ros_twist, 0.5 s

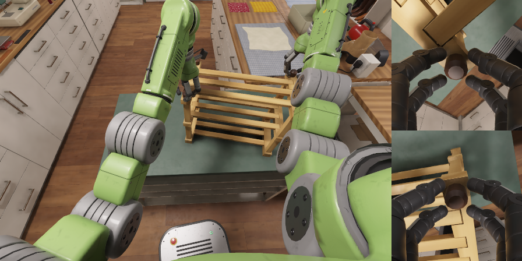R 600 -514 350, 0 0 -100, -50 -86 0, 23, tips 18 -20 147, 18 19 147, -18 19 147, -18 -20 147. L 564 -67 349, 0 0 -100, -89 -45 0, 23, tips 18 20 147, 18 -19 147, -18 -20 146, -18 19 147. Base. Camera 104 -16 806, 54 -10 -84, -19 -98 0

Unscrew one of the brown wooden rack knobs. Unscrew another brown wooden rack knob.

right_twist: {linear: {x: 0.001, y: 0.000, z: 0.000}, angular: {x: -0.01, y: 0.00, z: -1.93}}
right_gripper: {position: 0.023}
right_thumb: {thumb_x: -0.001, thumb_y: 0.003, thumb_z: 0.000}
right_index: {index_x: 0.000, index_y: 0.000, index_z: 0.000}
right_middle: {middle_x: 0.000, middle_y: 0.000, middle_z: 0.000}
right_ring: {ring_x: 0.000, ring_y: 0.004, ring_z: 0.000}
left_twist: {linear: {x: -0.001, y: 0.000, z: 0.001}, angular: {x: 0.00, y: 0.01, z: -1.94}}
left_gripper: {position: 0.022}
left_thumb: {thumb_x: 0.001, thumb_y: -0.002, thumb_z: 0.000}
left_index: {index_x: 0.000, index_y: 0.003, index_z: 0.000}
left_middle: {middle_x: 0.000, middle_y: 0.004, middle_z: 0.000}
left_ring: {ring_x: 0.000, ring_y: 0.000, ring_z: 0.000}
cmd_vel: {linear: {x: 0.000, y: 0.000}, angular: {z: 0.000}}
